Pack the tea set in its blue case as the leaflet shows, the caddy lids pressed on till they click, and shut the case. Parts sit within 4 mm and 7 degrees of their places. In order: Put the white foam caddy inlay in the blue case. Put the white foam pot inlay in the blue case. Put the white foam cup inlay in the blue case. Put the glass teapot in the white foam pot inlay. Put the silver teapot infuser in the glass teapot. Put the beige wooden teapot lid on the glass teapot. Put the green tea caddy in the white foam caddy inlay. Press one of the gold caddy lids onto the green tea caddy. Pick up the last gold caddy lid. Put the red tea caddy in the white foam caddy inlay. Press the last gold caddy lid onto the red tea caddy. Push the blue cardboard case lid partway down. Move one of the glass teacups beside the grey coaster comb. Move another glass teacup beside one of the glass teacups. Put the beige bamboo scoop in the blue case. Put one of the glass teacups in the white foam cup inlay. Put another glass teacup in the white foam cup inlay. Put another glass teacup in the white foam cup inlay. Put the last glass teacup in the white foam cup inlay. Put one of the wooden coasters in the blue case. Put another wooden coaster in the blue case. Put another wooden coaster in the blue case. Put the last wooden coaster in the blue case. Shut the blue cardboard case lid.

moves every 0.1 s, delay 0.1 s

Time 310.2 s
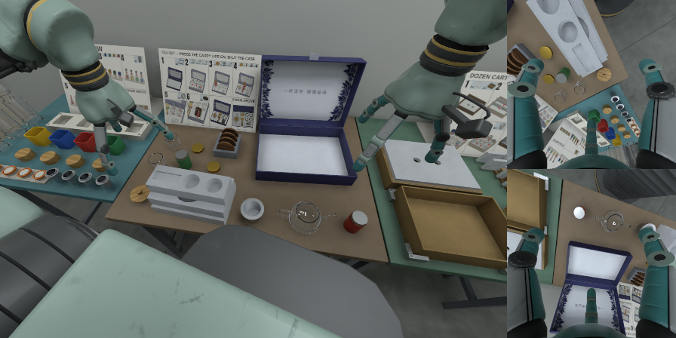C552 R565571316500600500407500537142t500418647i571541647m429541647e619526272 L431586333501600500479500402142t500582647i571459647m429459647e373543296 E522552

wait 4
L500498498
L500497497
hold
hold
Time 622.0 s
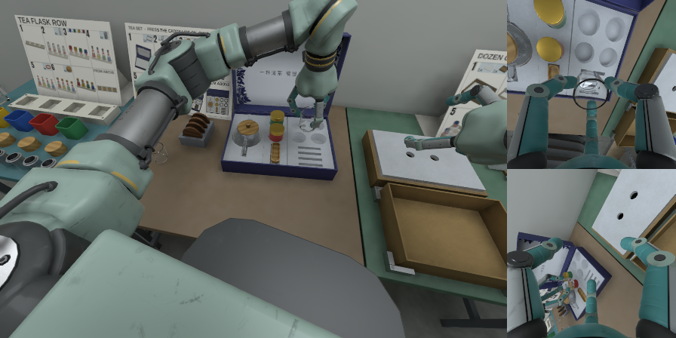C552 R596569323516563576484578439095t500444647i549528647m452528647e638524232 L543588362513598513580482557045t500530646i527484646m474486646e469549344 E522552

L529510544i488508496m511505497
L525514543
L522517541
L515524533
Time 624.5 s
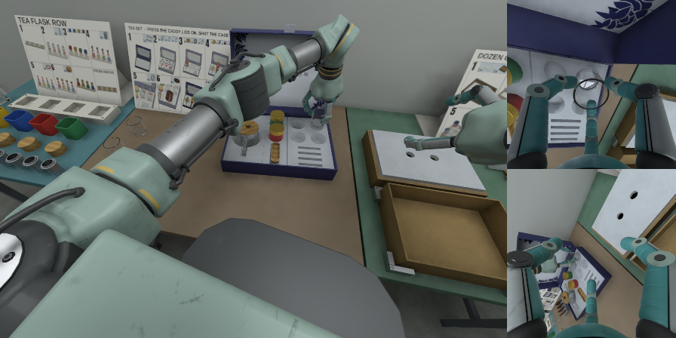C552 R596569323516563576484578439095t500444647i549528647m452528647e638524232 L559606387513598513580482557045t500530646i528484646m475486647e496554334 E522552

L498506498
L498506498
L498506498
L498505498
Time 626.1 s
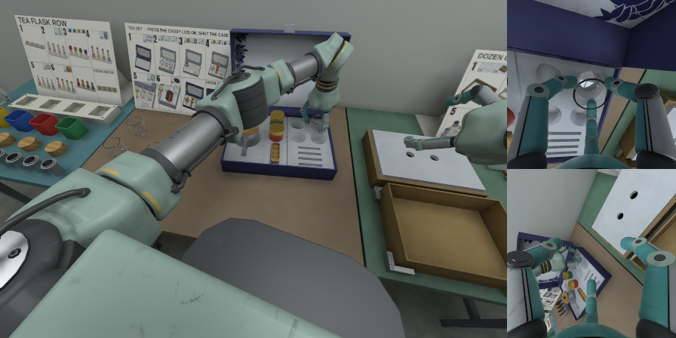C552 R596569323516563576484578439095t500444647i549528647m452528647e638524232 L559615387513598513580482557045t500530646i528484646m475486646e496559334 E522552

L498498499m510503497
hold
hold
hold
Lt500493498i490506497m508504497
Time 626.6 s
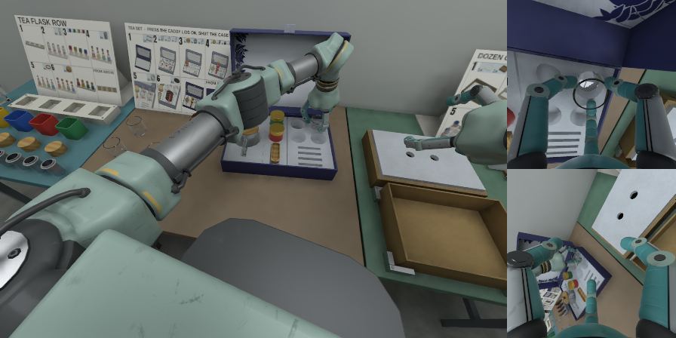C552 R596569323516563576484578439095t500444647i549528647m452528647e638524232 L559615387513598513580482557045t500530646i528484646m475485646e496559334 E522552

Lt500498499i496502499m503501499
Lt500501500i501500500m499500500
Lt500502500i502499500m498499500
Lt500503500i502499500m497498500
Lt500504500i503498500m496498500
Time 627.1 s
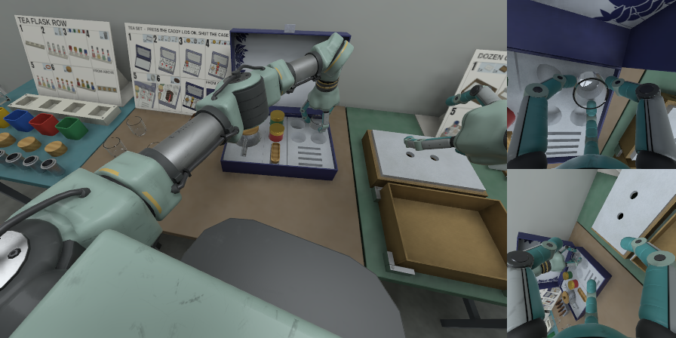C552 R596569323516563576484578439095t500444647i549528647m452528647e638524232 L559615387513598513580482557049t500532646i530483647m474485646e496559334 E522552

Lm497498500
Li501500500m497498500
hold
hold
L498488498i499500500
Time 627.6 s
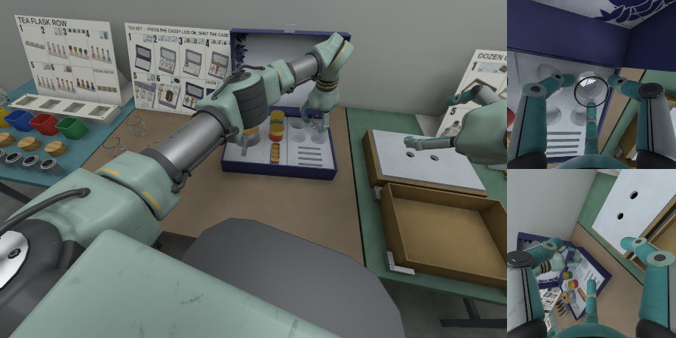C552 R596569323516563576484578439095t500444647i549528647m452528647e638524232 L559615387513598513580482557056t500536646i532482647m470483646e496559334 E522552

L497475497m499499501
L494461492m498499501
L490455484m499499500
L484458474
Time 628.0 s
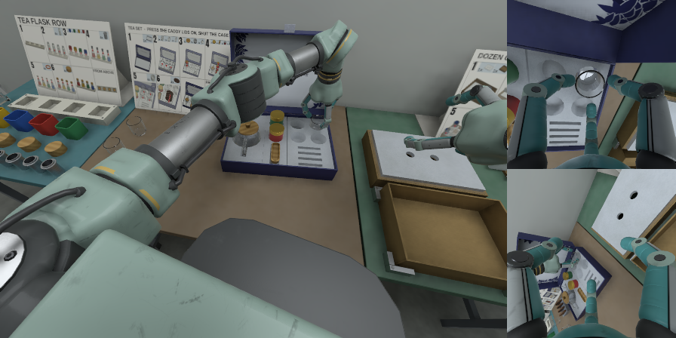C552 R596569323516563576484578439095t500444647i549528647m452528647e638524232 L558607386513598514580481557057t500536646i531482647m469482647e494555335 E522552

L478465466
L474473459
L471476455
L467479456e459497511
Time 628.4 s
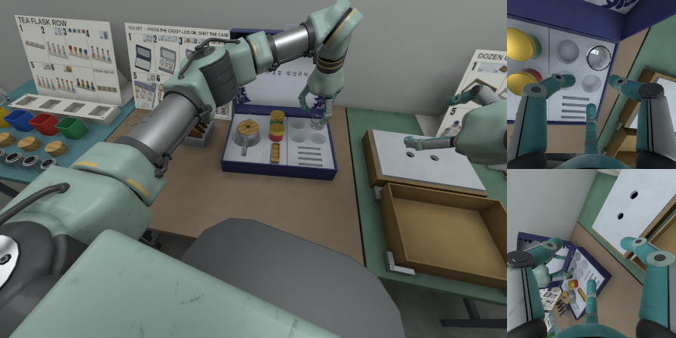C552 R596569323516563576484578439095t500444647i549528647m452528647e638524232 L552595375513598514580481556057t500536646i531482647m469481647e481550341 E522552

L461482460
L453487468
L446494477
L443497483
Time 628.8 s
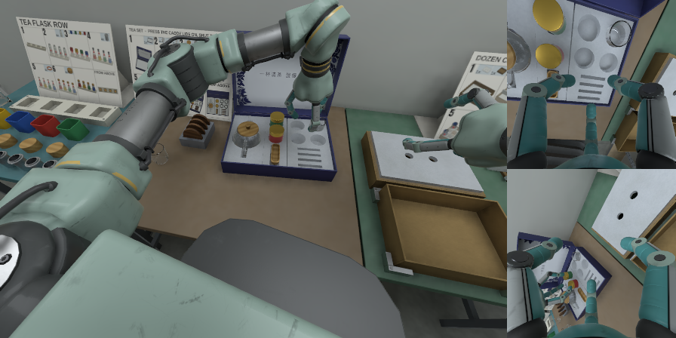C552 R596570323516563576484578439095t500444647i549528647m452528647e638525232 L539591362513598514580481556057t500536646i531482647m469481646e465551344 E522552

L442498486
L442499486
L442499487e447507495
L442500487
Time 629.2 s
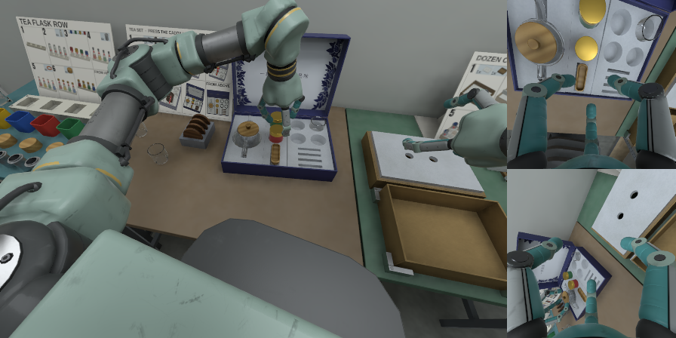C552 R596570323516563576484578439095t500444647i549528647m452528647e639525232 L520591358514598514580481557057t500536646i531482647m469481646e446551345 E522552

L443500487
L442499487499501501500
L442498488
L441498491499502502500
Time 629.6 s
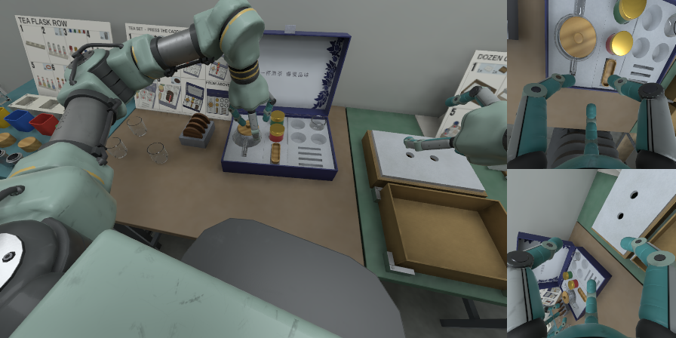C552 R596569323516563576484578439095t500444647i549528647m452528647e639524232 L501590354513598514581481556057t500536646i531482647m469481646e428552342 E522552

L442498495498503503500
L442499500498505504500
L443499503497506504500
L443499504497506504500
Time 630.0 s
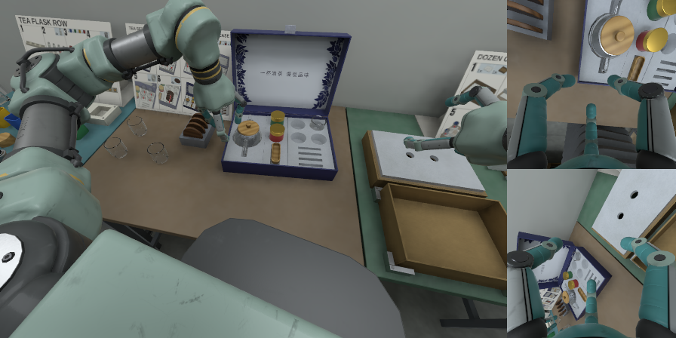C552 R596569323516563576484578439095t500444647i549528647m452528647e639524232 L481590353511599511583485553057t500536646i531482647m469481646e410552335 E522552

L442499504497506504500
L442499504498506505500
L442500505498507505500
L443500505498506504500
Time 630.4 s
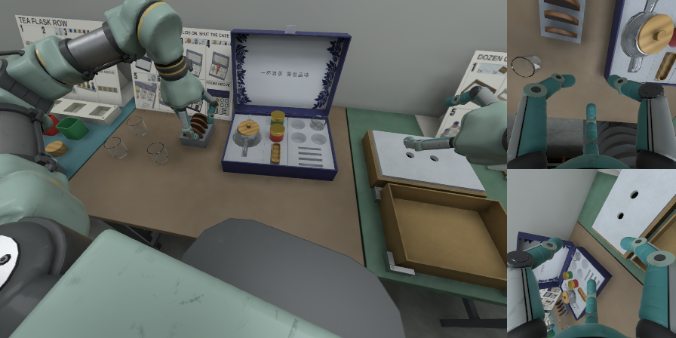C552 R596569323516563576484578439095t500444647i549528647m452528647e639524232 L462590354507599508588490547057t500536646i531482647m469481646e396550325 E522552

L443501504498505504500
L443503504
L443505504499502502500
L444509503
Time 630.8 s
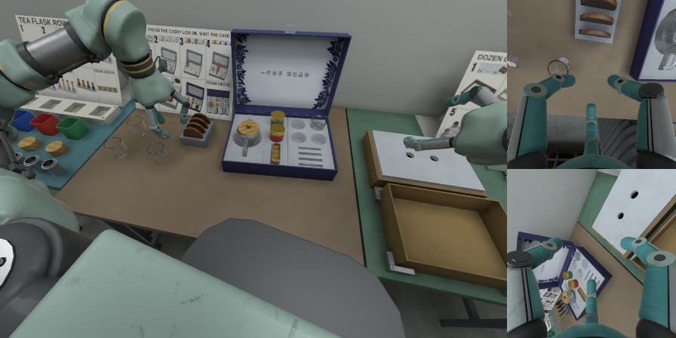C552 R596569324516563576484578439095t500444647i549528647m452528647e639524232 L445591356504600505590494543057t500536646i531482647m469481646e385549315 E522552

L447514502
L459523501
L474530501
L488531500
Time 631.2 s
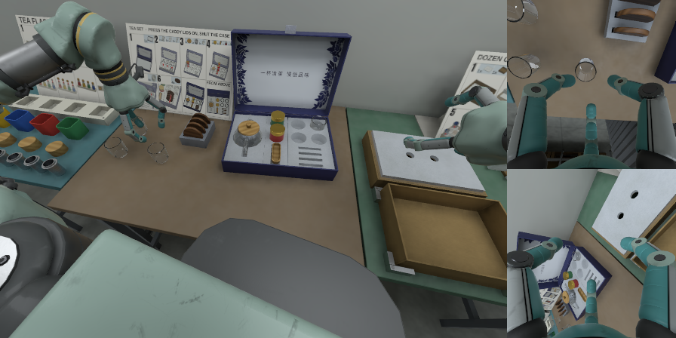C552 R596569324516563576484578439095t500444647i549528647m452528647e639524233 L426597358503600505591495542057t500536646i531482647m469481646e377550305 E522552

L496526499
L499517499
hold
hold
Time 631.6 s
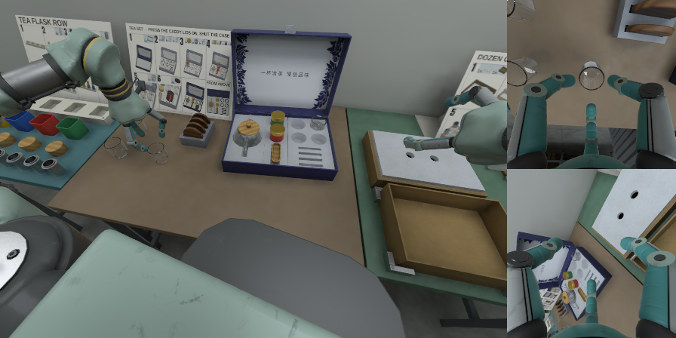C552 R596569324516563576484578439095t500444647i549528647m452528647e639524232 L424606358503600505591495542057t500536646i531482647m469481646e376552302 E522552

hold
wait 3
L502498499
L503498499
L503498500
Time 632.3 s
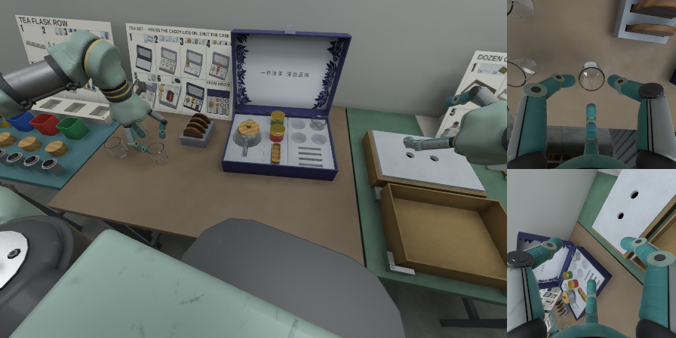C552 R596569324516563576484578439095t500444647i549528647m452528647e639524233 L424606358503600505591495542057t500536646i531482647m469481646e376552302 E522552

hold
hold
hold
L500502498t500502500i502499500m498500500
L500506498t500506500i505497500m495498500
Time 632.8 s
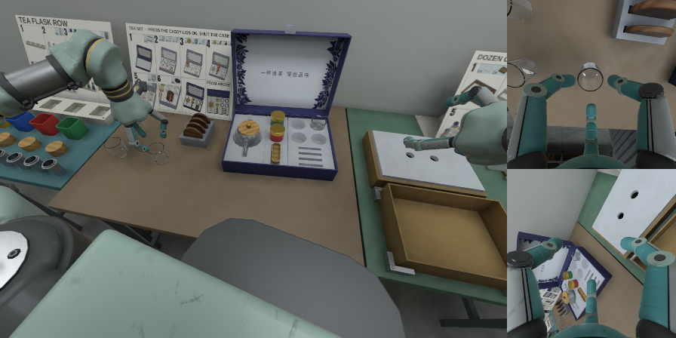C552 R596569324516563576484578439095t500444647i549528647m452528647e639524232 L425606358503600505591495542057t500536646i531482647m469481646e376552303 E522552

L500512498t500505500m496498500
L500515498501499500500i503498500
L500517499
L500517499
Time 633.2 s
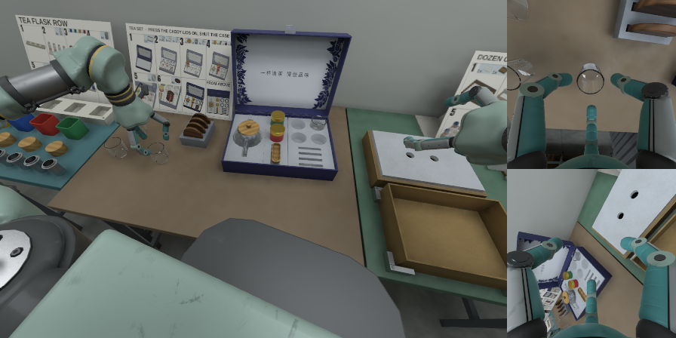C552 R596569324516563576484578439095t500444647i549528647m452528647e639524233 L425610358503600505591495542066t500541646i536480647m465480646e376553302 E522552

L500516499
L500515498
L500511498
L500508498
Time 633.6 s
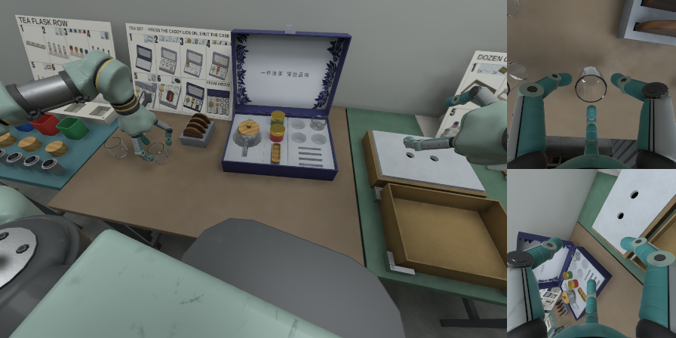C552 R596569324516563576484578439095t500444647i549528647m452528647e639524232 L424616358503600506590495543067t500541646i536479647m465480646e376554302 E522552

L500504499
hold
hold
hold
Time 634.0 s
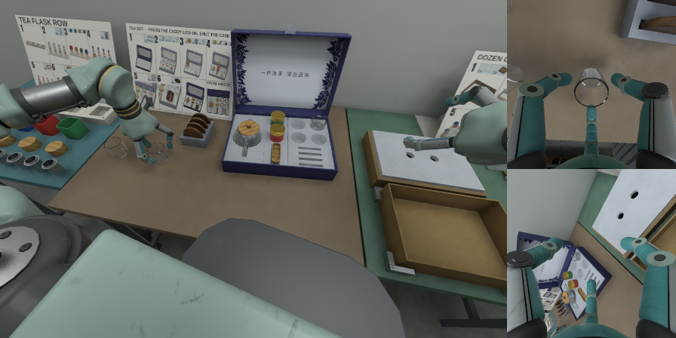C552 R596569324516563576484578439095t500444647i549528647m452528647e639524232 L424618358503600506590495543067t500541646i536479647m465480646e376554302 E522552

Lt500496500i496502500m503502500
Lt500495500i496503500m504502500
Li496503500m504502500
Lt500495500i495503500m504502500
Lt500495500i495502500m504502500
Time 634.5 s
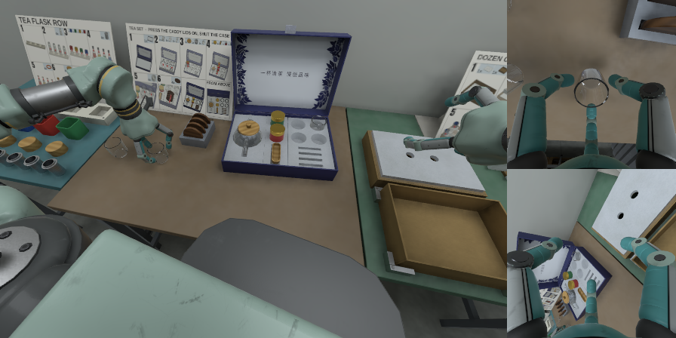C552 R596569324516563576484578439095t500444647i549528647m452528647e639524232 L424618358503600506590495543059t500537646i532482647m468481647e376554302 E522552

Lt500495500i495502500m504502500
Lt500495500i495503500m504502500
Lt500498500i500501500m504502500
Lt500501500m504503500
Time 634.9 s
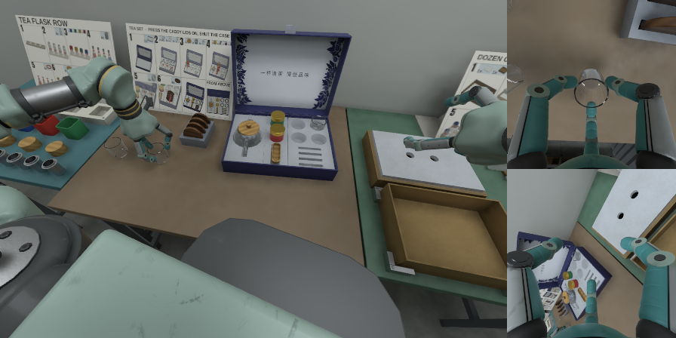C552 R596569324516563576484578439095t500444647i549528647m452528647e639524232 L424618358503600506590495543049t500532647i528483647m472484646e376554302 E522552

Lt500498499i496503498m502501499
Lt500493498i491505497m505503498
Lt500489497i487507496m509505497
Lm510506496
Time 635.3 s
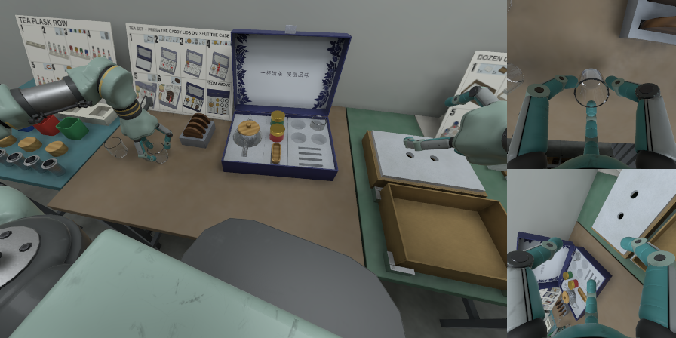C552 R596569324516563576484578439095t500444647i549528647m452528647e639524232 L424618358503600506590495543047t500532646i527484646m473484646e376554302 E522552

Li489508496
hold
L500492499
L500481499
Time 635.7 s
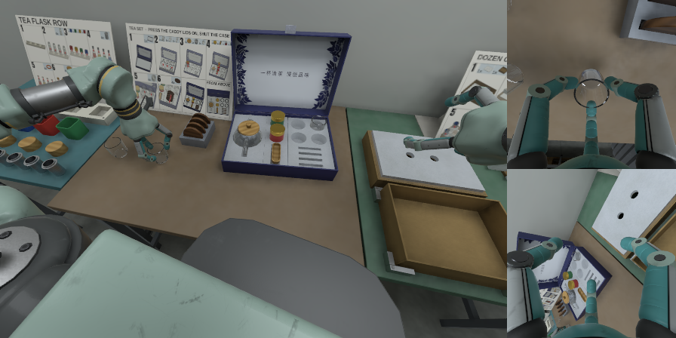C552 R596569324516563576484578439095t500444647i549528647m452528647e639524232 L424618358503600506590495543045t500531646i526484646m474485646e376554302 E522552

L500467499
L500454499
L504448498
L512446497
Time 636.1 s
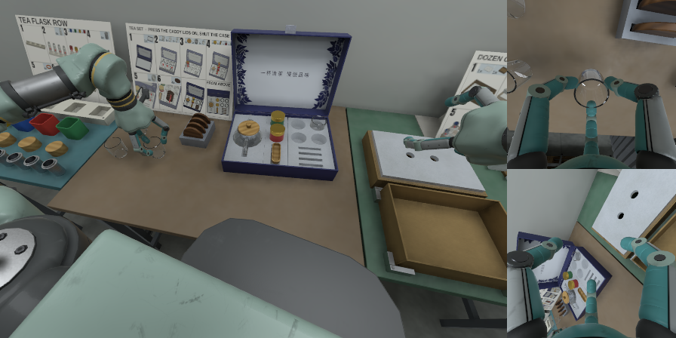C552 R596569324516563576484578439095t500444647i549528647m452528647e639524232 L424610358503600506590495543045t500531646i526484646m474485646e375553302 E522552

L524453495
L537464493
L547474492
L553480491
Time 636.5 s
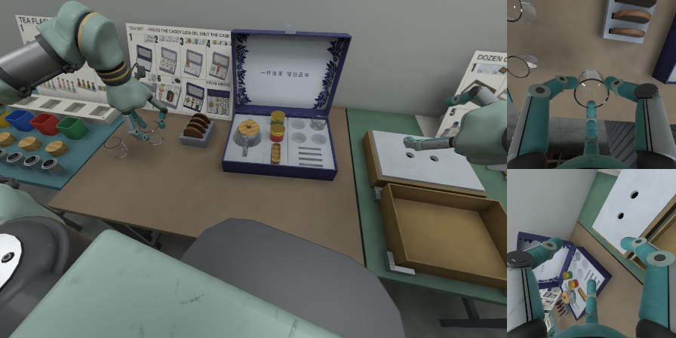C552 R596569324516563576484578439095t500444647i549528647m452528647e639524233 L431594357503600506590495543045t500531646i526484646m474485646e379550306 E522552

L555483492
L555486493
L556490494
L557493496
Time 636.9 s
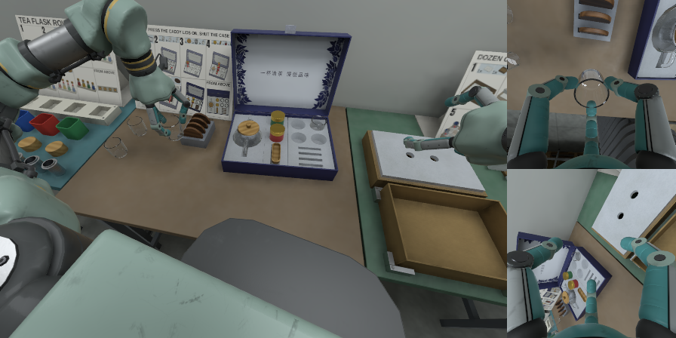C552 R596569324516563576484578439095t500444647i549528647m452528647e639524232 L448588355503600506590495543045t500531646i526484646m474485646e388549318 E522552

L558496497
L557498499
L557499499
L557499499
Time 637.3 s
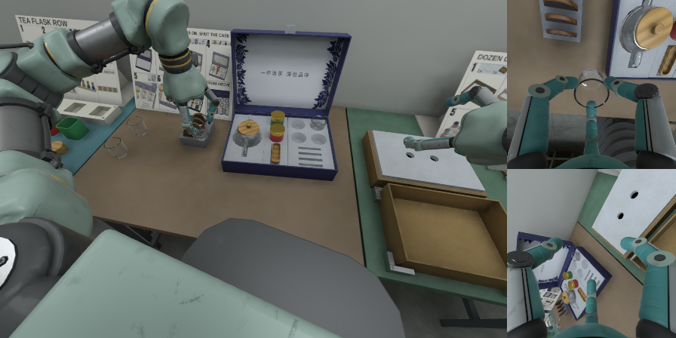C552 R596569324516563576484578439095t500444647i549528647m452528647e639524232 L468587354503600506590495543045t500531646i526484646m474485646e402548329 E522552

L557498499
L557498499
L557498499
L557499500
